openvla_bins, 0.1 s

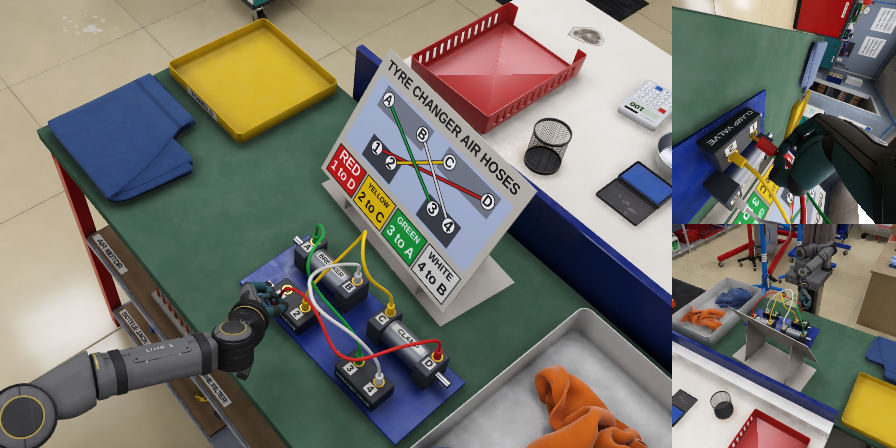R -97 129 1404, 69 -3 73, -60 -59 54, 0, tips 15 30 91, 16 44 92, 5 38 53. Base. Camera 1315, 4 -61 -80

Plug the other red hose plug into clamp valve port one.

128 126 129 129 129 124 2 128 128 128 128 128 128 128 128 128 128 128 128
